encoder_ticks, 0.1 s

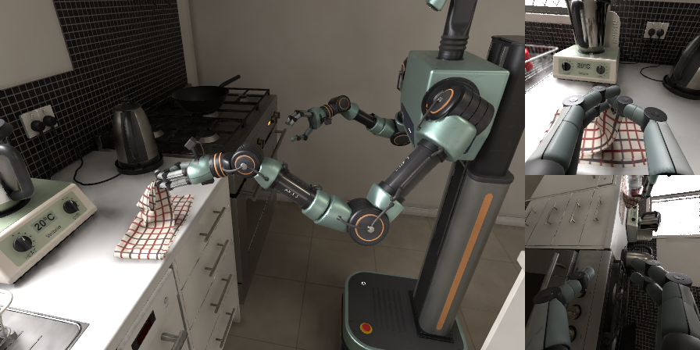R joints -8 28 133 60 -49 -25, 498 -142 980, 71 66 -26, 19 18 97, 52, tips 0 -35 146, 12 34 147, -12 34 147. L joints 31 21 91 13 -47 97, 762 383 1040, 97 9 -24, 10 -100 0, 0, tips 0 1 141, 12 2 142, -12 -7 146. Torso joints 643. Camera 345 1008 1432, 20 -85 -49, -97 -22 -2
1952,2363,3566,2726,1487,1767,52,0,-35,146,12,34,147,-12,34,147,2406,2286,3084,2197,1516,3151,0,0,1,141,12,2,142,-12,-7,146,643

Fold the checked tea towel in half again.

1952,2363,3566,2726,1487,1767,52,0,-35,146,12,34,147,-12,34,147,2402,2228,3064,2134,1524,3139,0,0,-19,127,12,15,134,-12,16,133,643
